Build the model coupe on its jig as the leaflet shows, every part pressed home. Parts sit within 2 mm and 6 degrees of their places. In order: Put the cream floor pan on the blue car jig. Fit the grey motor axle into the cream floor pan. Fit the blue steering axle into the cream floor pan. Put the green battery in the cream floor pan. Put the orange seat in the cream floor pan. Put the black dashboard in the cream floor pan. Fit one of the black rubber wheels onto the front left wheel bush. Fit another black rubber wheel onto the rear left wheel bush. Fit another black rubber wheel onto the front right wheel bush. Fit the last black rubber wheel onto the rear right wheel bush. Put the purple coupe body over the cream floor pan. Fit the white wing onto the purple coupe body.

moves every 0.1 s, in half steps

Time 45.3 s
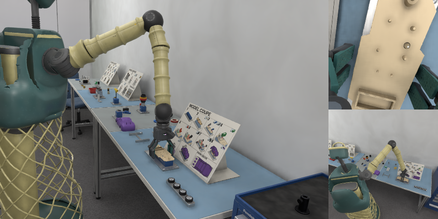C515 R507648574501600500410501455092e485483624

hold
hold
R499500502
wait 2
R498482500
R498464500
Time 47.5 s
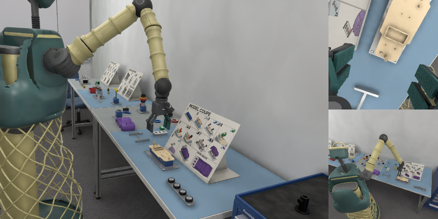C515 R501619593494600508416500445092e468463648

hold
R494496518500492500478
R492492537500484500500e483490524
R490488554500476498500
R488484564500470498500
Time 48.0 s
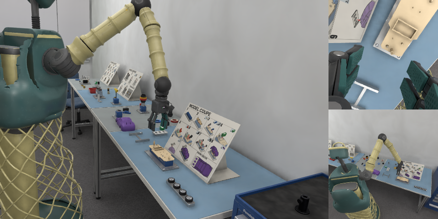C515 R500618598494600507421500439070e465461652

R485484569498468499500
R485486567498468499500e463480546
R486488571500468498500
R488488571500470498500
R493488565500470498500
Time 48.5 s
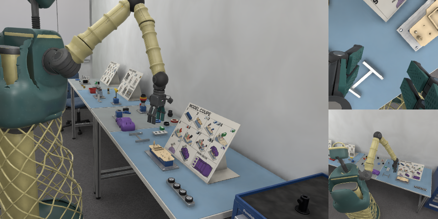C515 R496614619494600504446500416070e455454663

R497490564500468498500e470490538
R503496565500468498500
R509502566500468498500
R515508562500470498500
R522512560500470498500
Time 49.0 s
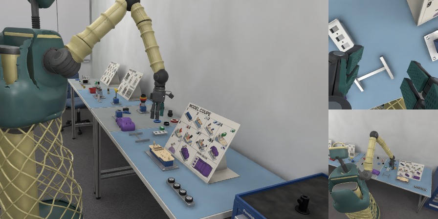C515 R498614637496600501474500404070e449454672

R528516559502468500500
R532520558502468500500e510520516
R538520557501470498500
R540520558501468498500
R540520558501468498500
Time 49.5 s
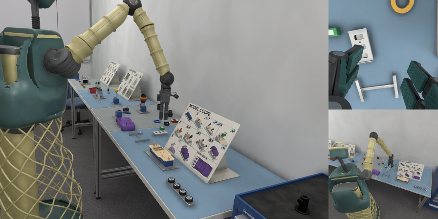C515 R508619654496600500505500400070e451460678

R540520556501470498500e513528522
R540520556501468498500
R538522557501468498500
R538524557501470498500
R540524556501470498500
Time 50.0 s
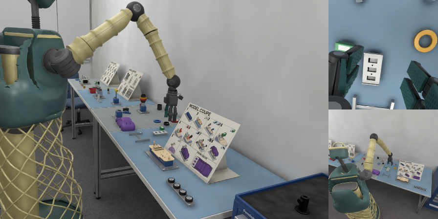C515 R518625668497600499531500405070e455468684

R540522558501468498500
R538520557501468498500
R535516551501472496500e510528518
R529514547501476498500
R523510536501480498500
